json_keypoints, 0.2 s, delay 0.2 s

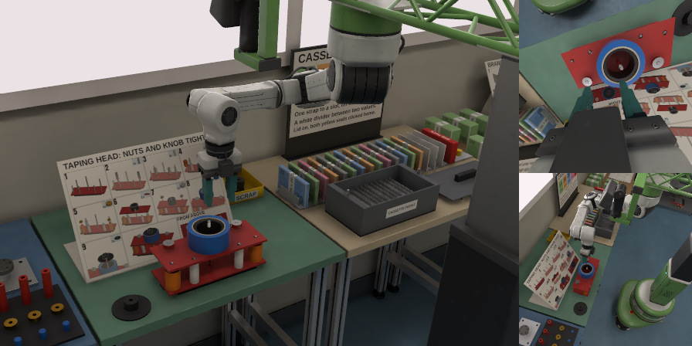R 567 192 193, 0 0 -100, 9 100 0, 50. Base. Camera -572 831 931, 74 -49 -46, -54 -84 4
{"arm": {"points": [567.6, 192.6, 312.7, 564.2, 157.5, 192.7, 570.8, 227.3, 192.6]}, "base": [0.0, 0.0, 0.000]}

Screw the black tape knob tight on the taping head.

{"arm": {"points": [544.2, 304.3, 283.6, 566.7, 278.0, 163.5, 521.4, 331.5, 163.8]}, "base": [0.0, -0.1, 0.000]}
